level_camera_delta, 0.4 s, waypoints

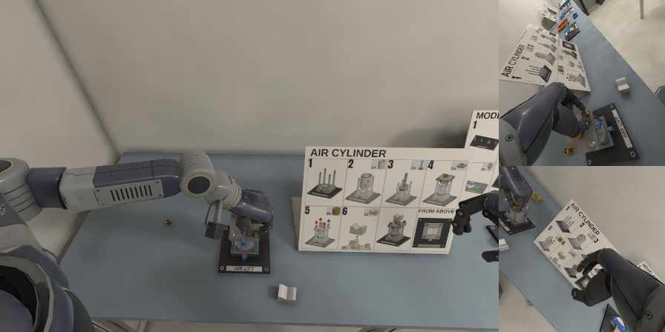R 378 377 199, 0 100 0, -26 0 97, 34, tips 15 22 125, 23 71 125, 6 71 125, -10 41 66, -21 39 60. L 14 540 309, -1 100 0, -99 -1 -13, 8, tips 16 -30 124, 15 -63 125, 6 -45 63, -10 -43 56, -22 -41 51. Base. Head 15 45. Camera 667, 0 71 70, 100 0 0

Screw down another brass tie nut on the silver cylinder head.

R500500500500500500499t500500500i500500500r500500499l500500500 L501500500501427499501t500501500i500498500m500501507r500501504l500502505 B500500500 E500499
